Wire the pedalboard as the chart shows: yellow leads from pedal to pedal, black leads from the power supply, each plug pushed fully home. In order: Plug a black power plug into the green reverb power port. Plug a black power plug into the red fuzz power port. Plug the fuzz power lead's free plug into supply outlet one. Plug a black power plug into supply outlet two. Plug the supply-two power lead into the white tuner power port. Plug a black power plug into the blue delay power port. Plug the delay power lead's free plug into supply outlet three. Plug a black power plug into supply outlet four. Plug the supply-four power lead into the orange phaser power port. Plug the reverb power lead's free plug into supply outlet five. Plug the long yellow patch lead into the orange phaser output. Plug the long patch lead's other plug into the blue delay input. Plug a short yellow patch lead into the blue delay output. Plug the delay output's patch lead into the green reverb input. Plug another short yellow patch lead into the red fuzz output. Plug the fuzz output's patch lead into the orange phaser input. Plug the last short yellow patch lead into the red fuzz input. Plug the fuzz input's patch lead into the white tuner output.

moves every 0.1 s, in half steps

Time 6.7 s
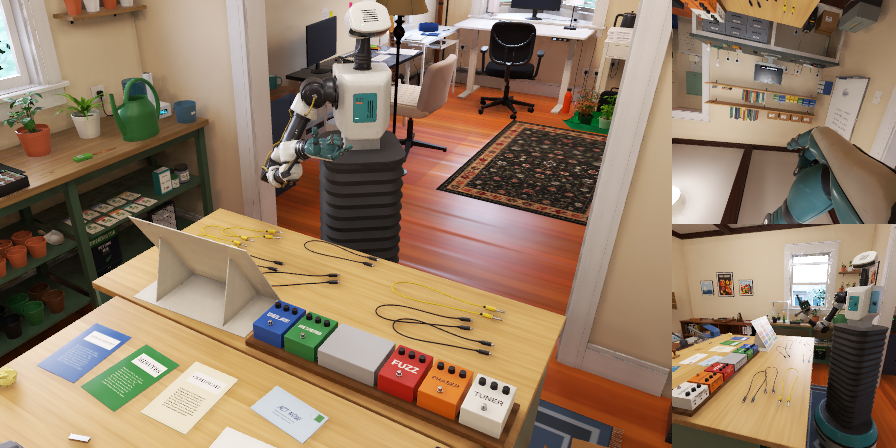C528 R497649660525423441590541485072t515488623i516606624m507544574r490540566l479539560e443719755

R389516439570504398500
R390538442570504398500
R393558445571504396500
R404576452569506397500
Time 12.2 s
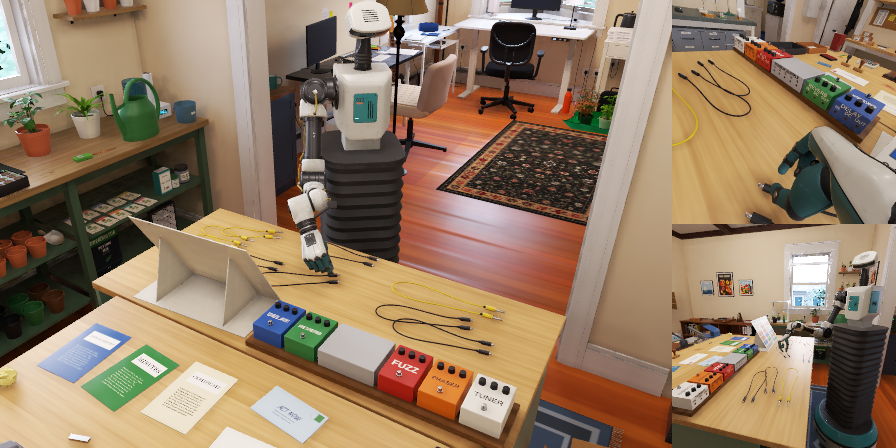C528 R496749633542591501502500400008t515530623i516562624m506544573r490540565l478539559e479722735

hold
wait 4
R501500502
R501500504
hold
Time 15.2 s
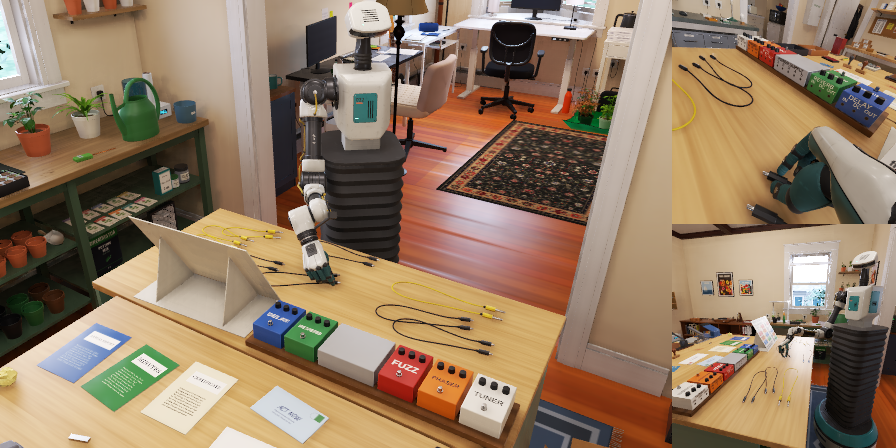C528 R496758633542590497503495400001t516535624i516558626m506544574r490540566l478539559e479723738

Rt499500500i500498500
R501502502t500513496i502486495m500500499r500500499l501500499
Rt502525489i505474487m500500497r500500497l501500497
Rt503530485i506471484
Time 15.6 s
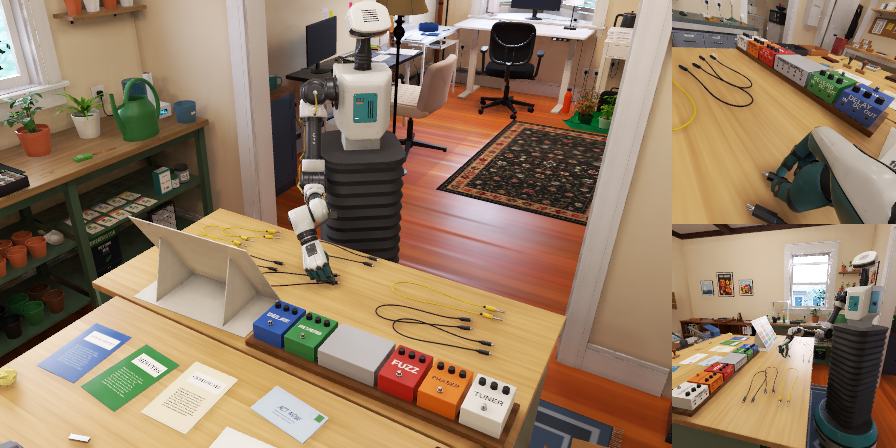C528 R496758633543590497503495400000t516537624i516555625m506544572r490540564l479539558e479723739

Rt503526488i505476487m500500497r500500497
Rt502521491i504481491m500500497r500500497l500500498
R501506502t500508497i501492497m500500499r500500499l500500499
R501504502t500497501i500502501m500500501r500500501l500500501
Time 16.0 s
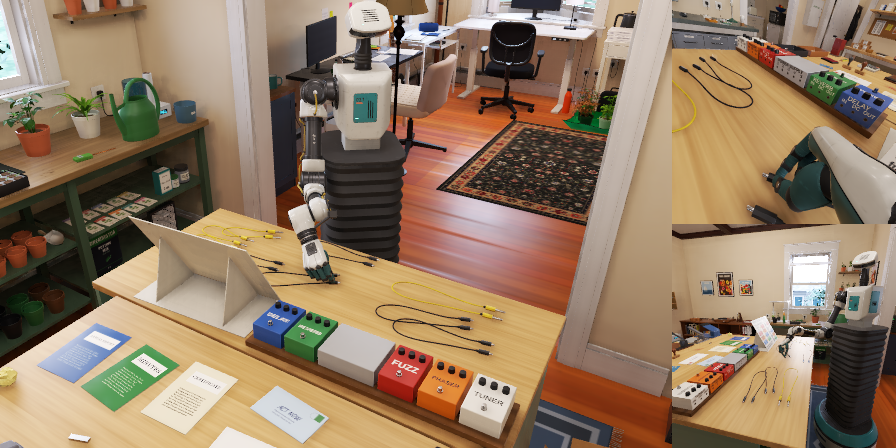C528 R496757633543590497503495400000t517542622i517552624m507544570r490540562l479539556e479723738

R501498502t499495501i499504501m500500502
R502492501501500502500t499492501i499506500
R504486501501502511500t499487501i499512500m500500501r500500501l500500501
R506484502501502519500t499490501i499511501m500500502r500500502l500500502
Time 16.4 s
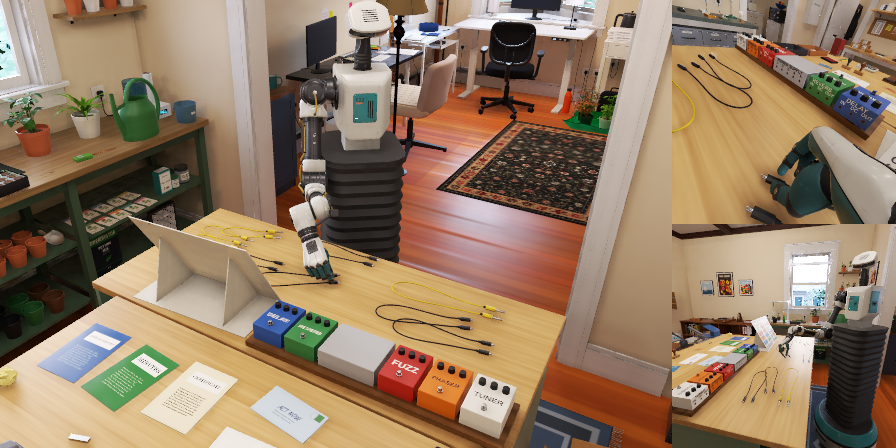C528 R496756633540591497503496400002t516534623i516558624m507544572r490540563l479539557e480723738

R508488502503502526500t499493501
R508490502503500530500r500500502
R506492502503502532500m500500501
R505494504503502532500i500501500
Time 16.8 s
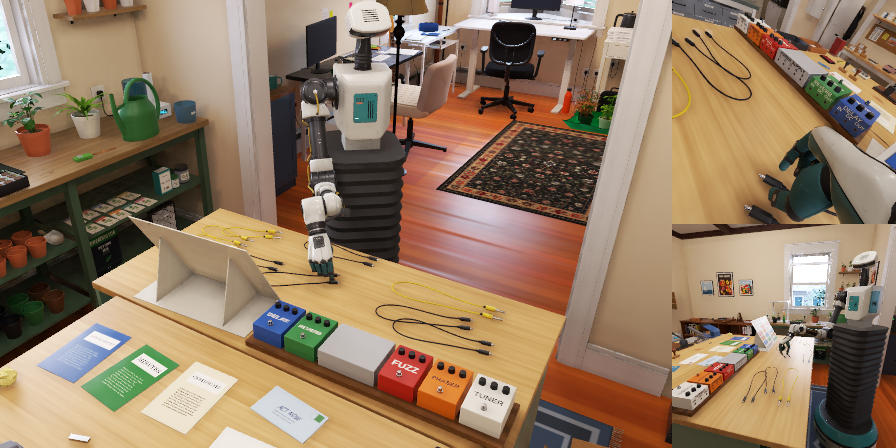C528 R496754634520598499502498400013t515527624i515566625m507544574r490540566l478539559e488722737

R505494504503502530500l500500501
R505494504502500528500
R505496504501500523500
R503498503501500517500
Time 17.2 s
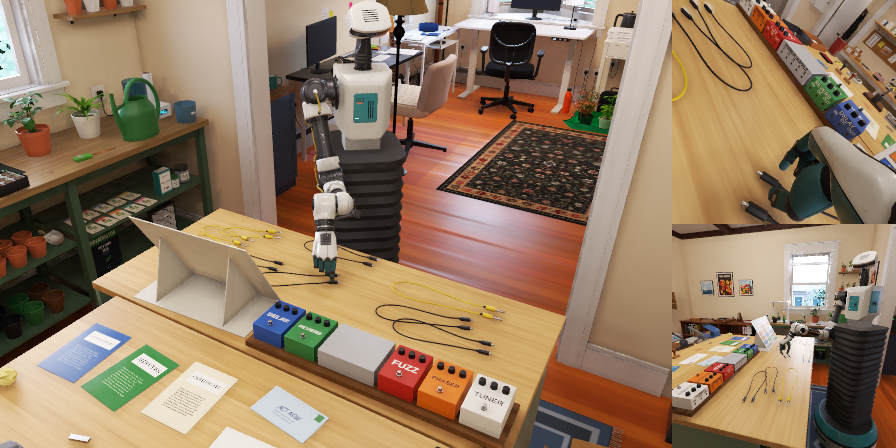C528 R496753634502600500502500400014t515527624i515567625m507544574r490540566l478539560e496720736

R504500501
hold
hold
hold
R501500502t500498500i500502500
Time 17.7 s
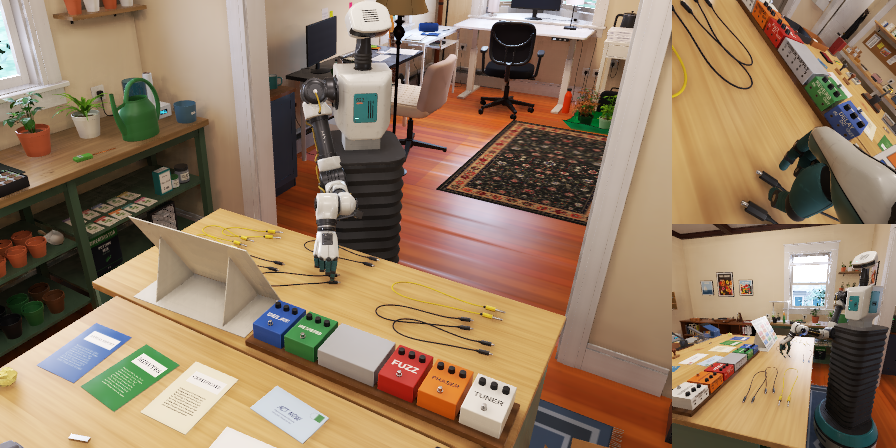C528 R496753634500600500502500400014t515527624i515567625m507544574r490540566l478539560e497720736

Rt500491502i499512502
Rt500477502i499525502
Rt500469500i500530500
Rt500470497i501526496
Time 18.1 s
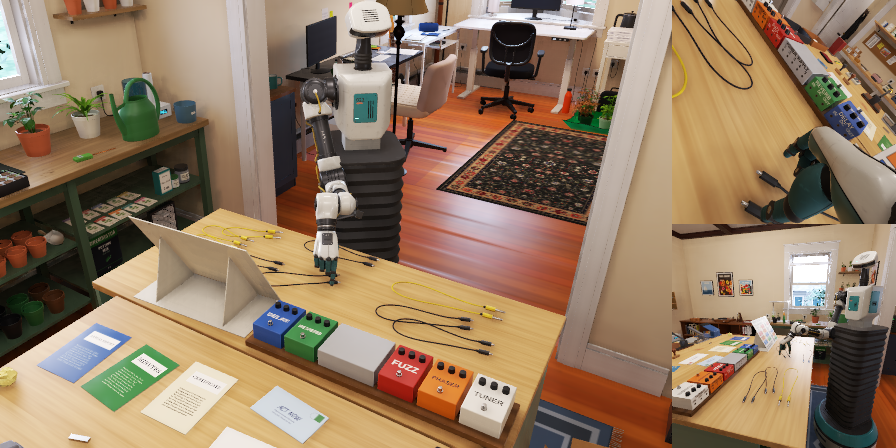C528 R496753634500600500502500400053t515501626i515595627m507544574r490540566l478539560e497720736

hold
hold
hold
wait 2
R502504501t500508502i500493502
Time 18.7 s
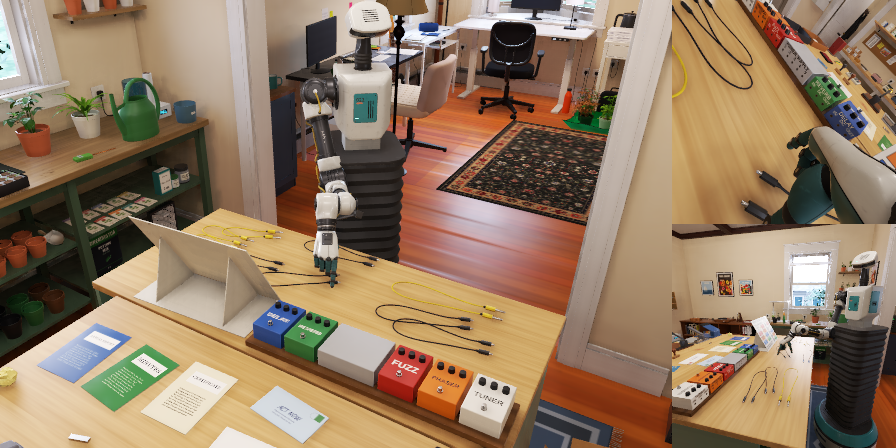C528 R496753634500600500502500400072t515488623i516605624m507544574r490540566l478539560e497720736

R502508501t500516501i499482498
Rt500516499i500483497
R501504502t500511495i500487491
Rt500509490i501488485
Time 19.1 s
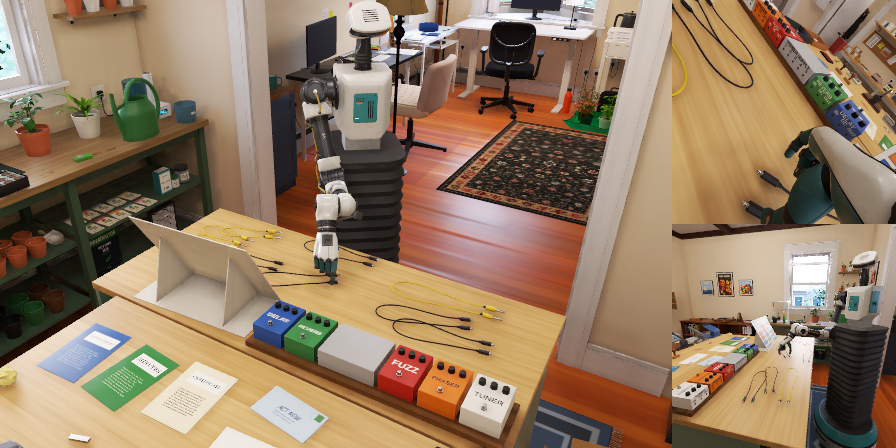C528 R496754634500600500502500400047t515504624i515587622m507544574r490540566l478539560e497720736

Rt501511484i501489487
Rt501511487i501490492
Rt501511492i501491498
Rt501510497i501495499
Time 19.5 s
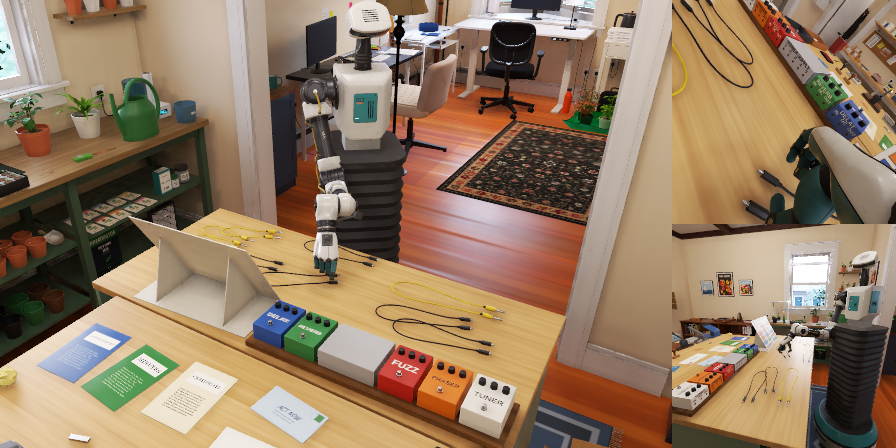C528 R496754634500600500502500400025t517518607i517572608m507544574r490540566l478539560e497720736

Rt501510499i501495500
Rt499501499i500498499
Rt500503498i501492497m500500498r500501498l501500498
Rt501500500i500498500m499500500r500500501l501500500
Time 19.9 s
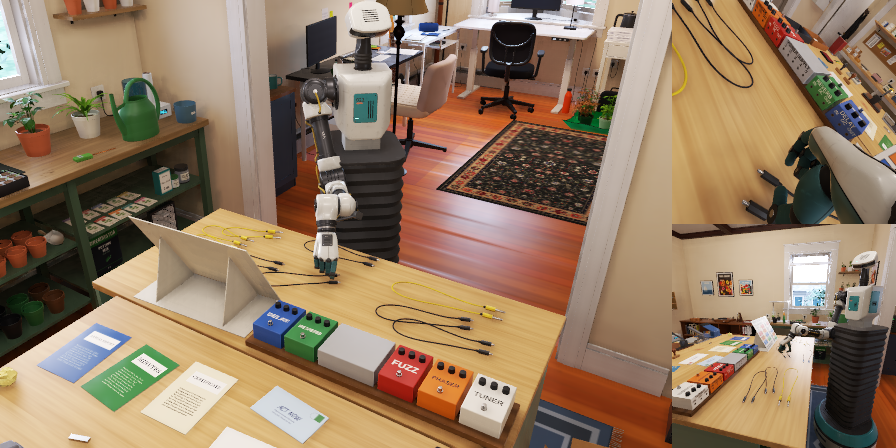C528 R496754634500600500502500400016t517525606i517568607m507544574r490540566l478539560e497720736

Rt501502500i500499501m500500501r500500501
Ri500500501r500500501
Ri500498501
Rt500497507i499504509
Rt501487515i497520517
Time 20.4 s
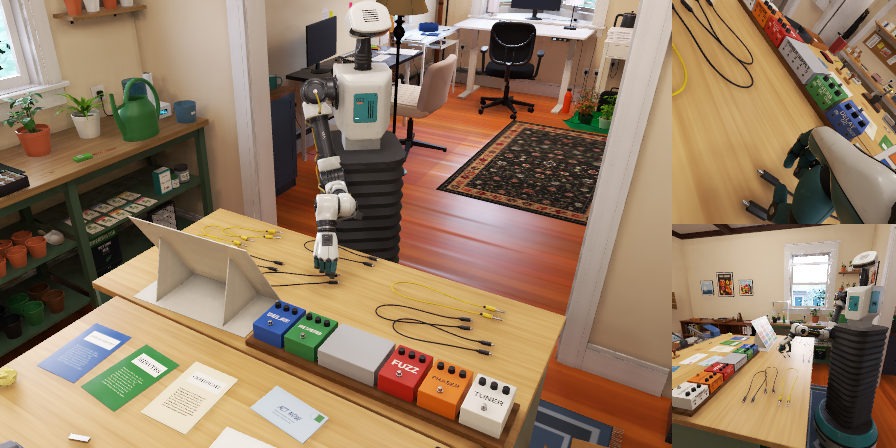C528 R496754634500600500502500400012t518527606i518564608m507544574r490540566l479539560e497720736

Rt499470517i496535515
Rt499470511i499531507
Rt500478503
Rt498488499i501507499
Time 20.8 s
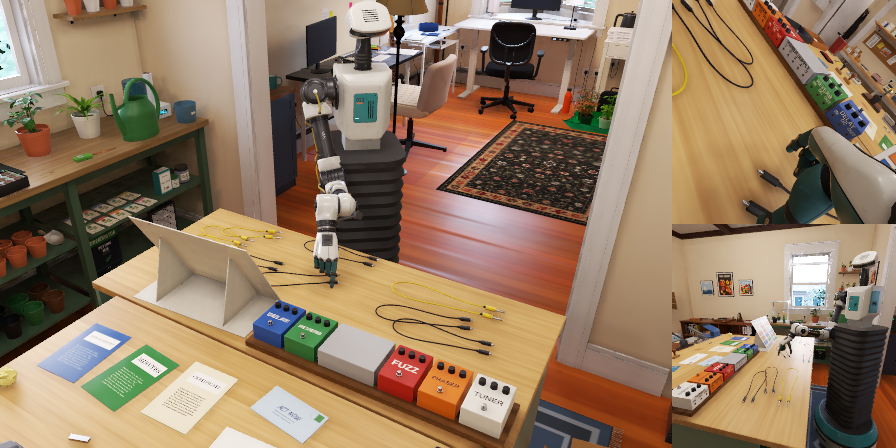C528 R496754634500600500502500400063t517495624i515601625m507544574r490540566l479539560e497720736

Ri500504499
Ri500503499
Rt499498500
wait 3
R501500502501500498500t500509502i500486502
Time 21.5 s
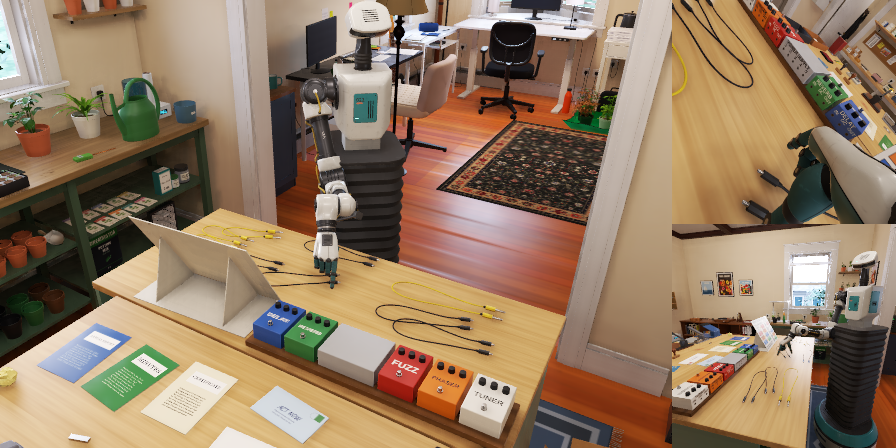C528 R496754634500600500502500400072t515488623i515606624m507544574r490540566l479539560e497720736

R500500500499500496500t500513502i500482502
R500500500499502489500t500514501i500484501
R498500499501502484500i500489500
R498500501501500475500i500489500
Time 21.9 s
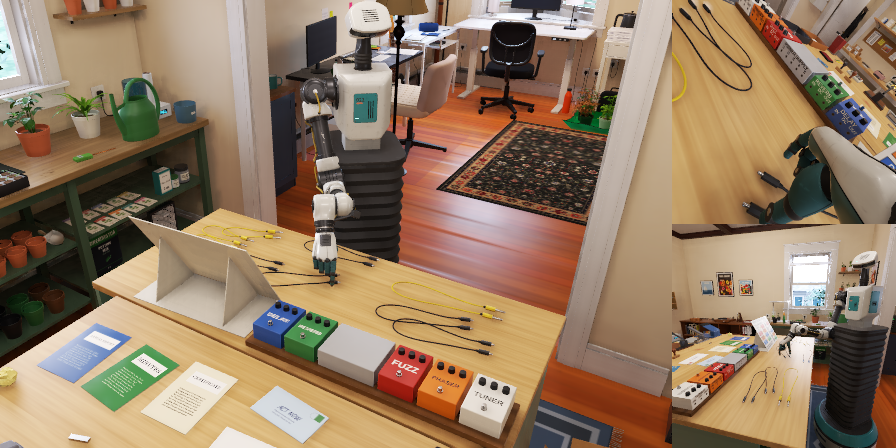C528 R496754634505600500502500400049t515502627i515588625m507544574r490540566l479539560e495720736

R496498499502500473500t500503498i500488500
R498500501502500473500t500509500i500488500
R500500500502500473500t500511500i500488500
R499500502502500473500t500511500i500494500
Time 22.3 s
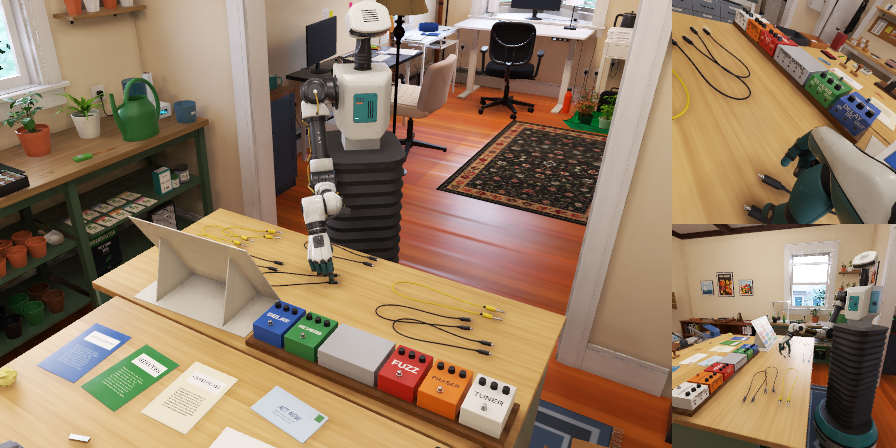C528 R496753634522597502502501400035t515509625i515573626m507544574r490540566l479539560e487721735

R500500500501500477500t500510500i500494500
R500500500501500484500t500510500i500496500
R500502500501500490500t500511500
Rt501504499i501494499m500500499
